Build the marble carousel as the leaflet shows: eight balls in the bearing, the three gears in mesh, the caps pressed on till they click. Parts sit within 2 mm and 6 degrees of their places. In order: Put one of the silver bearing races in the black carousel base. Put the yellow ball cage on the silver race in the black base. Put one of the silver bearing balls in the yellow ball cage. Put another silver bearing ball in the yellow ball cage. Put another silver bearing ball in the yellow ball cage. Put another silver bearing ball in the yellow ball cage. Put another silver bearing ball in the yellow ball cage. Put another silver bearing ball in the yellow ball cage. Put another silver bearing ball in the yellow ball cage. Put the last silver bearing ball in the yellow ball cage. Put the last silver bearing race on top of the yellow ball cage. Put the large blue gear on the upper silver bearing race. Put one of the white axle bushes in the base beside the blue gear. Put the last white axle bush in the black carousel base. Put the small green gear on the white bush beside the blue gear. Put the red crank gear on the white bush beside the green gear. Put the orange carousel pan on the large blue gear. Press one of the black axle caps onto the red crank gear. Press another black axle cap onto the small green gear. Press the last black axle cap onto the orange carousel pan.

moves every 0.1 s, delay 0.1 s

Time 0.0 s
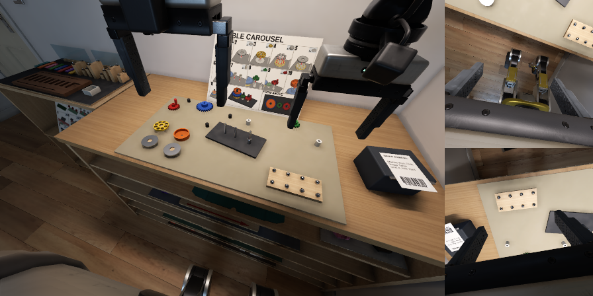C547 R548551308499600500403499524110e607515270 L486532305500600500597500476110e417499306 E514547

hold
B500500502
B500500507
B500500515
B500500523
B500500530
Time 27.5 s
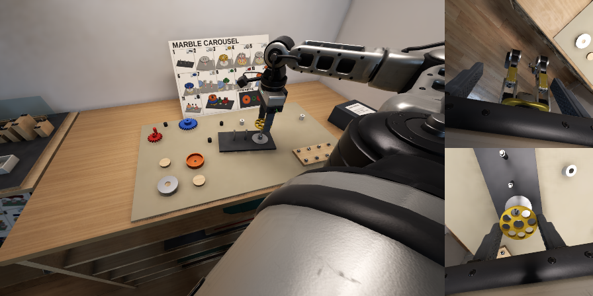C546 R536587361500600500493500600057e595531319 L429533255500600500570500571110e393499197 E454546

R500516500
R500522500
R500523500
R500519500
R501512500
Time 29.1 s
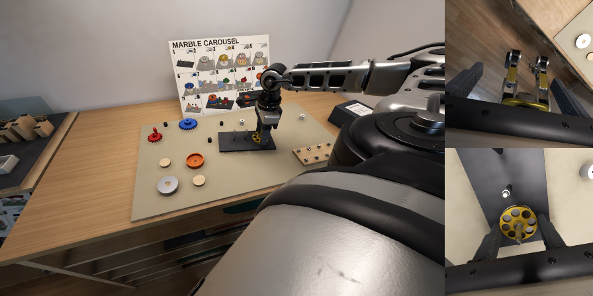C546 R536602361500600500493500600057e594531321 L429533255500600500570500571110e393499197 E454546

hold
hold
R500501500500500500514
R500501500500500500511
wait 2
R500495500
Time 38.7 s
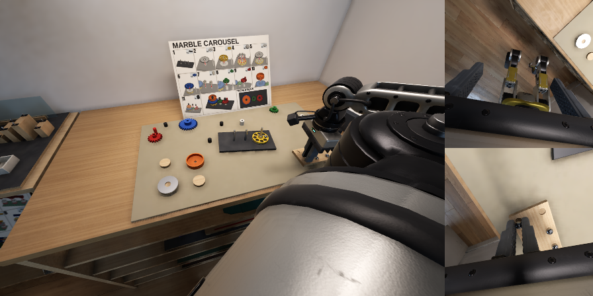C546 R568599335500600500493500600011e612530280 L429533255500600500570500571110e393499197 E454546

R469478521e492504539
R461487527e485504550
R458491529e481502553
R457493529e477502550
R457495529e473502547
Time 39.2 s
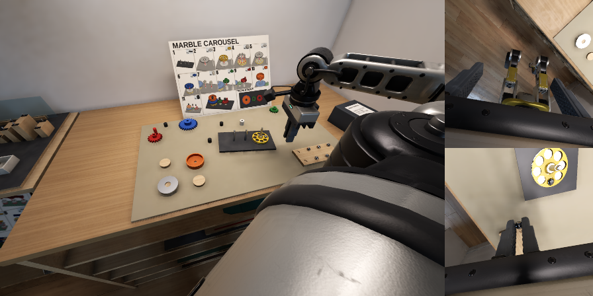C546 R550588347501600500493500600011e606531302 L429533255500600500570500571110e393499197 E454546

R459497528
R468499522
R478500515
R489500508
hold
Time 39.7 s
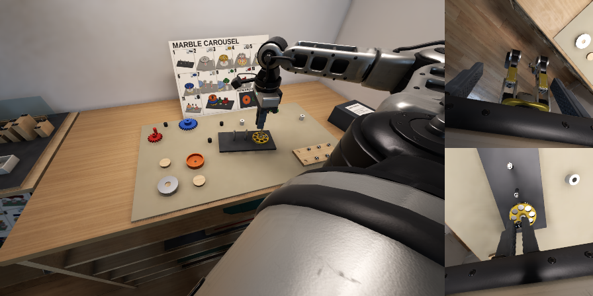C546 R531587360501600500493500600011e592531323 L429533255500600500570500571110e393499197 E454546

R500500500
hold
R500501500
R501507500
R501515500
R500524500
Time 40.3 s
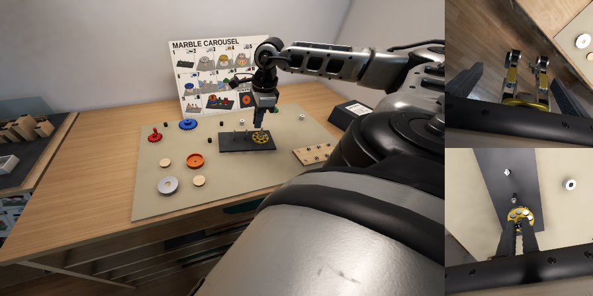C546 R530589361500600500493500600011e592531323 L429533255500600500570500571110e393499197 E454546

R500529499
R500524499
R500514500
R500506500
hold
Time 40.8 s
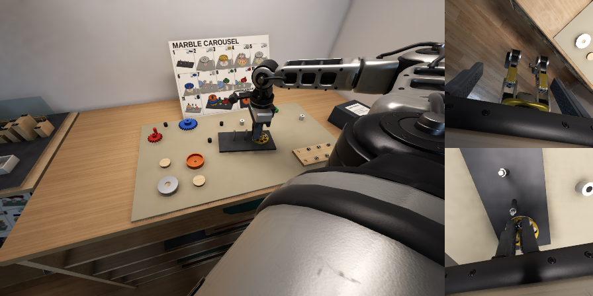C546 R530600360500600500493500600011e591532324 L429533255500600500570500571110e393499197 E454546

hold
hold
R500500500500500500515
R500500500500500500507
hold
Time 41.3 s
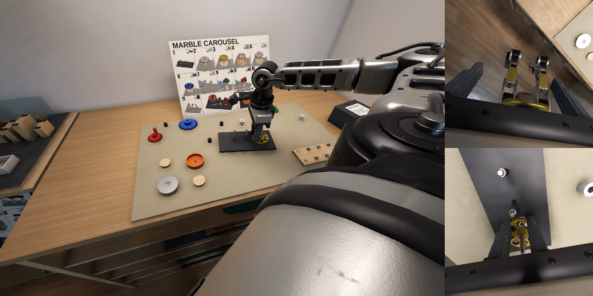C546 R530600360500600500493500600025e591532324 L429533255500600500570500571110e393499197 E454546

hold
R500494500
R500485500
R501475500
R502467500
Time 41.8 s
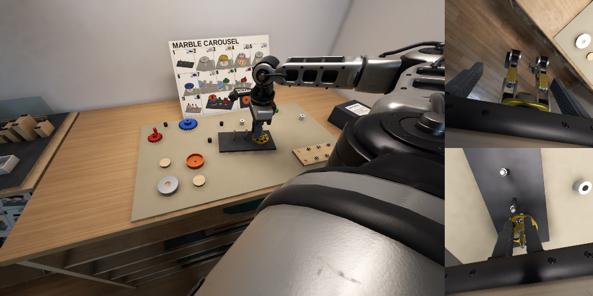C546 R530596360500600500493500600018e591531323 L429533255500600500570500571110e393499197 E454546

R507471498500506500500
R515484495500516500500
R522494494500523500500
R525500493499526500500e516502481
R527503492500527500500e517503479
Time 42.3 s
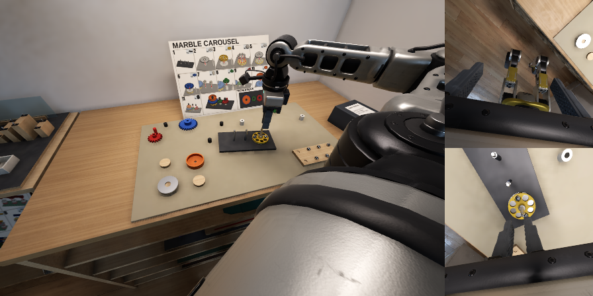C546 R538586358500600500519500598018e596530318 L429533255500600500570500571110e393499197 E454546

R529503492500527500500e516501477
R528503492500527500500e516500477
R528505492500527500500
R527505492500527500505
R526505492500527500500
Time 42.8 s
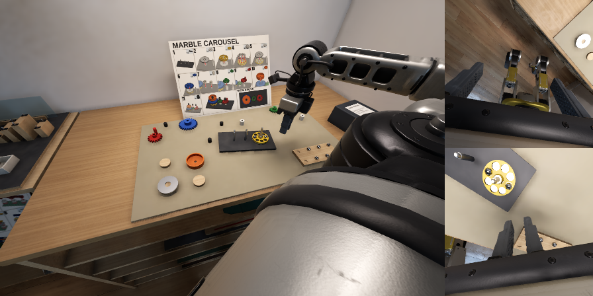C546 R554588354500600500566500575020e605531305 L429533255500600500570500571110e393499197 E454546

R526506493500527500500
R526507493500527499500e508502480
R527507492500527499500
R527507492500527500500
R524507493500524500504
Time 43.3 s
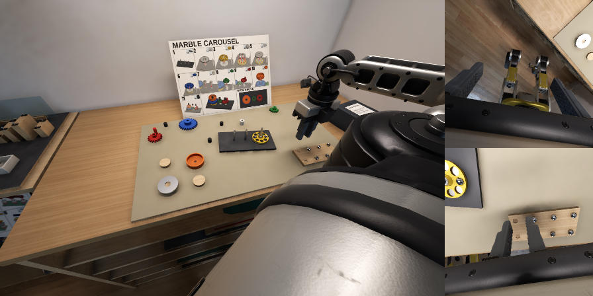C546 R568591349500600500595500531023e610531292 L429533255500600500570500571110e393499197 E454546

R519506495500518500500
R512503497500512500497e503504491
R505501498e501504495
hold
hold
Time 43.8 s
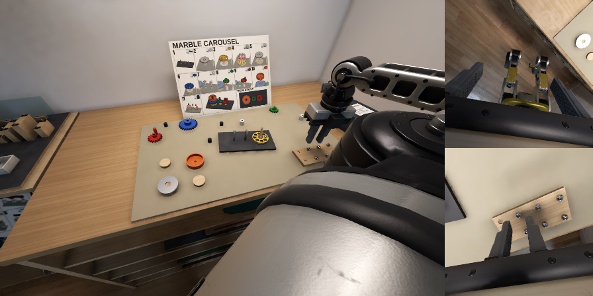C546 R576593347500600500600500506024e611531285 L429533255500600500570500571110e393499197 E454546

hold
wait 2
R500511501
R499521502
R499522502
R500518500
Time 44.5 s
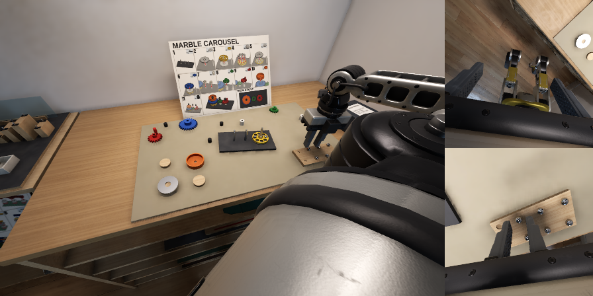C546 R575601348500600500600500507024e611531287 L429533255500600500570500571110e393500197 E454546

R501510500
R500503500
hold
hold
R500500500500500500476
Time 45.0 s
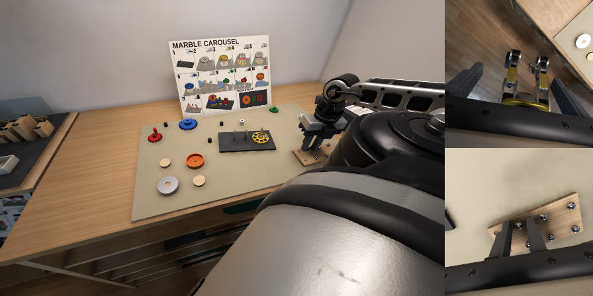C546 R575603348500600500600500507024e611531287 L429533255500600500570500571110e393499197 E454546

hold
hold
hold
R500498500
R500490500
R498481501e501501499
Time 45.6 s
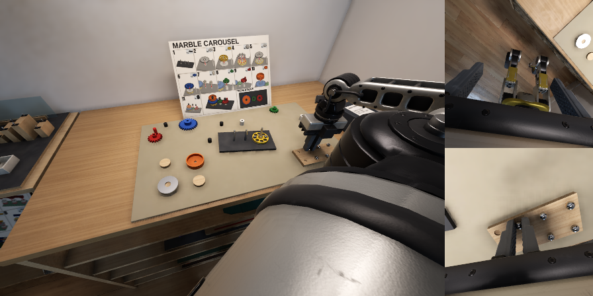C546 R575602348500600500600500507011e611531287 L429533255500600500570500571110e393499197 E454546

R490474505e499502506
R480472510e497501517
R468479515e492500530
R459487519e486501540
R455491521
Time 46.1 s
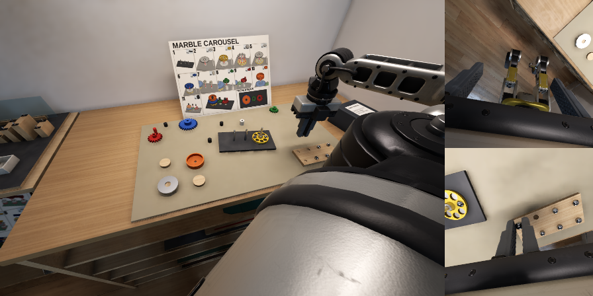C546 R564590353500600500600500507011e609531294 L429533255500600500570500571110e393499197 E454546

R455493521500500500500
R455495521
R456496520
R465498516
R477500511
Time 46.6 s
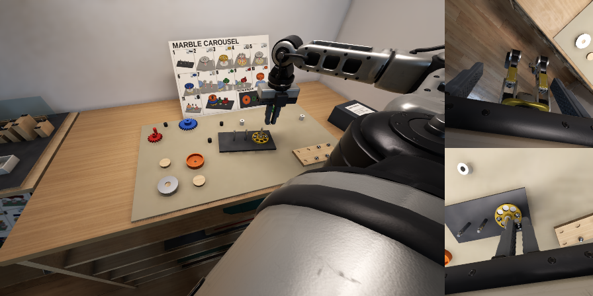C546 R540587364500600499600500507011e597531317 L429533255500600500570500571110e393499197 E454546

R489500505
hold
R500500500
hold
R500502500
R500508499
